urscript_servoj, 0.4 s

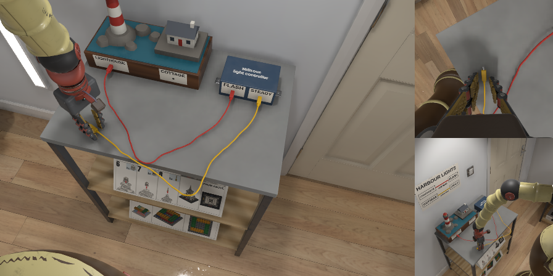R joints -43 43 41 75 0 21 -44, 448 390 25, 0 -1 -100, 100 -5 0, 27. Torso joints 419. Base. Camera 196 -127 789, 45 26 -85, 55 -83 3
servoj([-0.7510, 0.7430, 0.7242, 1.3042, -0.0045, 0.3715, -0.7661])
rq_move(203)
set_torso([0.419])
set_base([0.000, 0.000, 0.0000])

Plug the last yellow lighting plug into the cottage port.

servoj([-0.7511, 0.7479, 0.7257, 1.3012, -0.0016, 0.3666, -0.7688])
rq_move(255)
set_base([0.000, 0.000, 0.0001])
